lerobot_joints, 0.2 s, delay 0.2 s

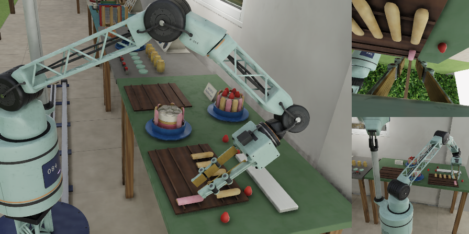R joints 2 56 71 -26 98 -28, 773 -165 68, -67 -41 -62, 54 -84 -2, 42. Torso joints 15. Base. Camera 837 -995 743, -17 86 -47, 97 23 7
{"j1.pos": 1.6, "j2.pos": 56.3, "j3.pos": 70.7, "j4.pos": -25.7, "j5.pos": 98.5, "j6.pos": -27.5, "grip.pos": 24, "t1.pos": 15.2, "forward.pos": 0.0, "left.pos": 0.0, "turn_left.pos": 0.0}

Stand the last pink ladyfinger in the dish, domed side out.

{"j1.pos": 1.5, "j2.pos": 57.4, "j3.pos": 70.9, "j4.pos": -25.9, "j5.pos": 97.5, "j6.pos": -25.9, "grip.pos": 24, "t1.pos": 15.2, "forward.pos": -0.1, "left.pos": 0.2, "turn_left.pos": 0.0}
